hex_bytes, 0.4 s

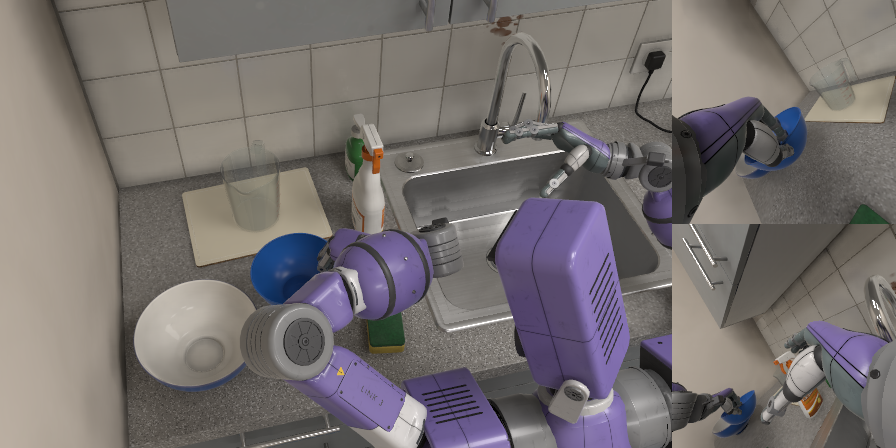R 325 836 857, -89 24 -38, -45 -38 81, 96, tips 15 -12 123, 21 106 124, 4 106 125, -13 107 122. L -2 957 722, -34 93 11, 86 36 -37, 0, tips 18 -42 123, 21 -55 125, 4 -50 123, -13 -48 121. Camera 1131, 0 76 65, 100 0 0

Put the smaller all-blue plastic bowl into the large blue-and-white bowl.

8008007FF80080080000080080080080080080080080080080080080065E6A78727E482F8E0FEA7F08008008008008008008008008098107FB
